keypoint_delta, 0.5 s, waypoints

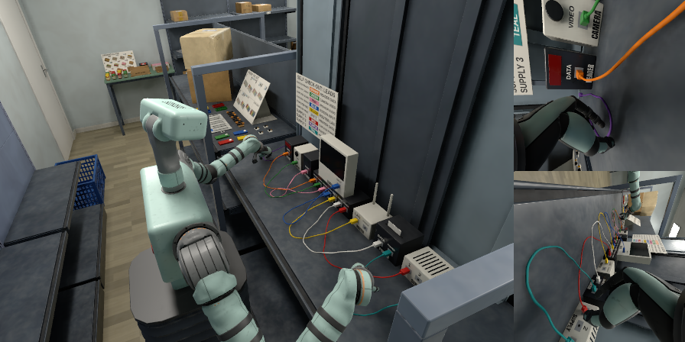R 278 762 583, 68 72 11, -16 0 99, 14, tips 12 20 105, 13 58 105, 5 36 62. L -16 869 1516, -20 82 54, -94 0 -35, 10, tips 13 -23 105, 13 -55 105, 5 -36 63. Base. Camera 882, -4 53 85, 100 7 0

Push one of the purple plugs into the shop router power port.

R500500499501500496499500504t500500500i500500500m500500500 L500507499505500502497500499t499495500i499505500m500500499
